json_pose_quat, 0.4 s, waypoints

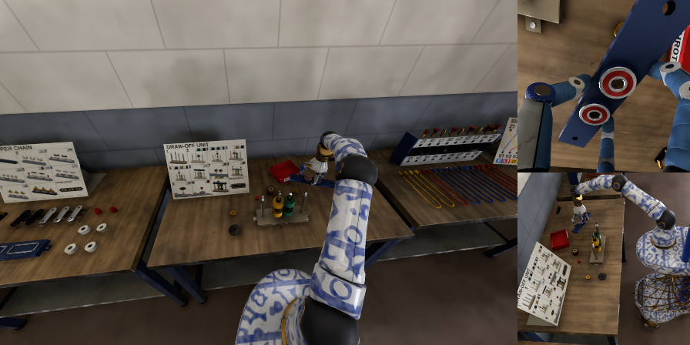R 635 -184 973, 2 8 -100, 97 -26 0, 76, tips 0 -24 147, 51 31 146, -44 33 147. Base. Camera 23 144 1621, 73 -6 -68, -8 -100 0
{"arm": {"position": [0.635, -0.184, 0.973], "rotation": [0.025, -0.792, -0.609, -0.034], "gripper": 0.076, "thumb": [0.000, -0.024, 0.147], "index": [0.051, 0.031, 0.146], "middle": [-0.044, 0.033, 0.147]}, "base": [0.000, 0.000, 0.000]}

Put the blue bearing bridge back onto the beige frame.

{"arm": {"position": [0.569, -0.097, 1.090], "rotation": [0.011, -0.737, -0.676, -0.017], "gripper": 0.061, "thumb": [0.000, 0.004, 0.133], "index": [0.056, 0.017, 0.145], "middle": [-0.046, 0.016, 0.147]}}
